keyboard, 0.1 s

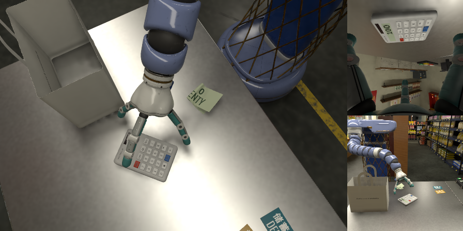R -92 567 147, -26 74 -61, 65 -33 -68, 142, tips 0 -103 134, 89 51 135, -71 41 146. Camera 671, -4 94 34, 100 4 0

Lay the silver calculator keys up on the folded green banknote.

> a2 f4 s3
